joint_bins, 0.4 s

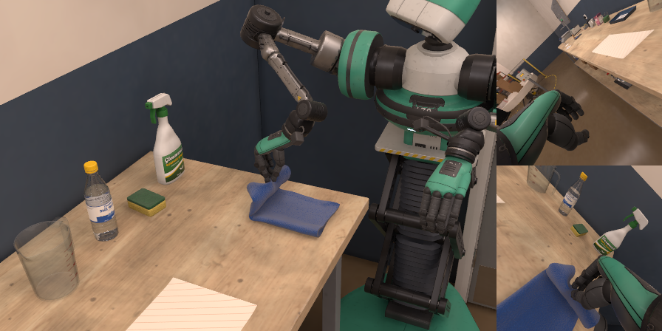R joints -32 124 30 130 76 -93 137, 395 -331 97, 0 -5 -100, 24 -97 4, 0, tips 15 36 125, 21 51 126, 3 51 125, -13 47 122, -28 49 109. L joints 89 52 -77 119 53 -74 58, 521 113 159, 14 -2 -99, -98 17 -14, 28, tips 14 -25 124, 21 -68 126, 4 -68 126, -12 -69 121, -27 -71 109. Torso joints 277. Camera 1517 254 859, -75 -43 -50, -47 88 -6

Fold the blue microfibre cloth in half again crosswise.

85 170 158 123 131 130 163 0 128 129 128 128 128 128 128 128 128 128 128 128 128 128 128 128 128 128 128 128 127 128 75 128 128 128 128 128 128 128 128 128 128 128 128 128 128 128 127
